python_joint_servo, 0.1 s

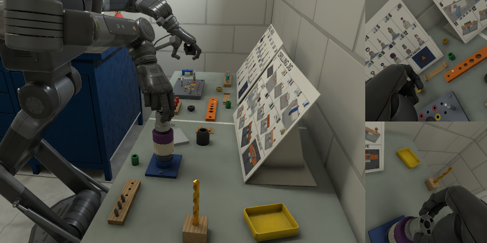R joints 101 47 -109 120 60 -99 128, 435 -252 972, 1 1 -100, 58 -81 0, 27, tips 16 25 125, 24 67 125, 6 68 125, -10 43 56, -22 42 51. L joints 77 71 -81 127 51 -69 62, 432 274 971, 0 -1 -100, -100 0 0, 33, tips 15 -14 108, 16 -80 109, 6 -44 74, -10 -41 66, -22 -40 60. Torso joints 323. Base. Camera 595 -978 1334, -13 88 -46, 99 14 -1
right.servo_j([1.766, 0.826, -1.905, 2.099, 1.053, -1.722, 2.229])
right.gripper.move(0.027)
right.move_thumb(0.016, 0.025, 0.125)
right.move_index(0.024, 0.067, 0.125)
right.move_middle(0.006, 0.068, 0.125)
right.move_ring(-0.010, 0.043, 0.056)
right.move_little(-0.022, 0.042, 0.051)
left.servo_j([1.336, 1.237, -1.415, 2.209, 0.897, -1.201, 1.079])
left.gripper.move(0.033)
left.move_thumb(0.015, -0.014, 0.108)
left.move_index(0.016, -0.080, 0.109)
left.move_middle(0.006, -0.044, 0.074)
left.move_ring(-0.010, -0.041, 0.066)
left.move_little(-0.022, -0.040, 0.060)
torso.move(0.323)
base.move(0.000, 0.000, 0.000)

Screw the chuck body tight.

right.servo_j([1.782, 0.702, -1.939, 1.945, 1.274, -1.834, 2.564])
right.gripper.move(0.013)
right.move_thumb(0.017, 0.040, 0.121)
right.move_index(0.023, 0.061, 0.124)
right.move_middle(0.006, 0.061, 0.123)
right.move_ring(-0.010, 0.044, 0.055)
right.move_little(-0.021, 0.042, 0.051)
left.servo_j([1.308, 1.235, -1.393, 2.207, 0.888, -1.202, 1.077])
left.move_middle(0.006, -0.044, 0.075)
left.move_ring(-0.010, -0.041, 0.065)
left.move_little(-0.021, -0.040, 0.060)
torso.move(0.326)
